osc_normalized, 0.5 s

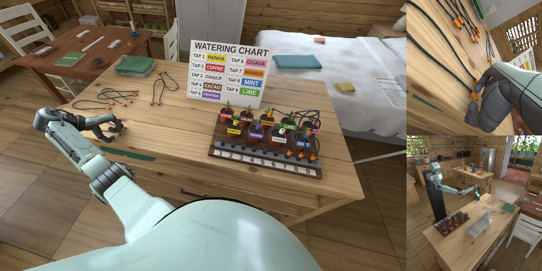R 466 537 828, -1 -42 -91, 99 -12 5, 12, tips 22 35 129, 24 78 130, 8 52 89, -14 48 80. Base. Camera 102 19 1455, 59 15 -79, 25 -97 0

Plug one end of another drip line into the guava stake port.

[-0.017, 0.002, -0.013, 0.000, 0.000, 0.000, 0.80, 0.000, 0.000, 0.000, 0.000, 0.000, 0.000, 0.000, 0.000, 0.000, 0.000, 0.000, 0.000, 0.000, 0.000, 0.000]
